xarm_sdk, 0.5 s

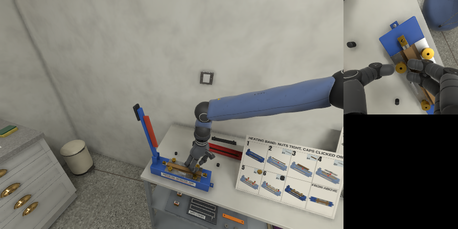R 688 -46 84, 1 0 -100, -72 70 -1, 25, tips 0 -24 159, 15 22 160, -15 23 160. Camera 146 10 763, 83 14 -54, 16 -99 0
arm.set_servo_cartesian([688.4, -46.2, 84.3, -179.7, 0.1, -134.2])
arm.set_gripper_position(137)
arm.move_thumb(0.0, -24.3, 158.7)
arm.move_index(15.2, 22.5, 159.7)
arm.move_middle(-15.2, 23.0, 160.0)

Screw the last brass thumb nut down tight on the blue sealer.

arm.set_servo_cartesian([688.2, -45.7, 84.6, -179.8, 0.0, -79.8])
arm.move_thumb(0.0, -24.2, 158.7)
arm.move_index(15.2, 22.6, 159.6)
arm.move_middle(-15.2, 23.1, 160.0)
